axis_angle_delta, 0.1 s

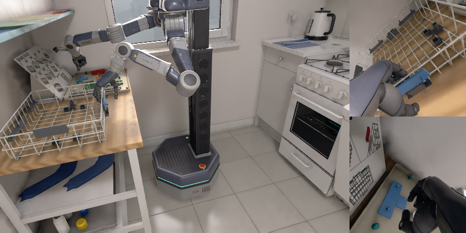R 641 -312 902, 0 0 -100, -1 -100 0, 9, tips 18 30 106, 18 64 107, 6 44 74, -10 40 66, -21 39 60. L 436 291 923, -1 1 -100, -100 0 1, 49, tips 15 -14 124, 21 -77 125, 4 -79 125, -12 -80 122, -30 -83 110. Base. Camera 340 1257 1328, -19 -85 -50, -97 25 -6

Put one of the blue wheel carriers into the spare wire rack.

right position: -0.1 0.0 0.1; rotation: -0.19 -0.96 0.20 0.1; gripper: 0.9; thumb: 0.0 0.0 0.0; index: 0.0 0.0 0.0; middle: 0.0 0.0 -0.1; little: 0.0 0.0 0.0
left position: -2.2 -0.1 0.0; rotation: -0.30 0.17 0.94 1.0; gripper: 5.0; thumb: 0.0 0.0 0.0; index: 0.0 0.0 0.0; middle: 0.1 -0.2 0.0; ring: 0.0 0.0 0.0; little: -0.1 1.3 0.1
base: 0.0 0.0 0.0
